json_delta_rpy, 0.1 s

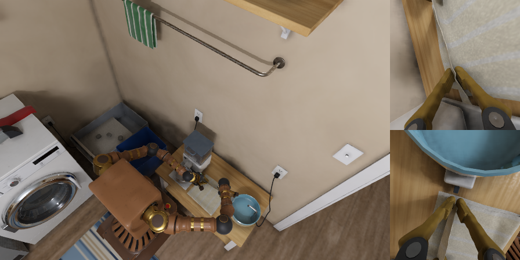R 474 -394 480, 8 -18 -98, -100 -1 -8, 1. L 473 -225 476, 53 -39 -75, -82 0 -57, 2. Camera -89 -499 1998, 46 34 -82, 65 -76 5

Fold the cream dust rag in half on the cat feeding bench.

{"right": {"position": {"x": 1.6, "y": 0.2, "z": 1.0}, "grip": 0.16}, "left": {"position": {"x": 0.0, "y": 0.0, "z": 2.1}, "grip": 0.16}}
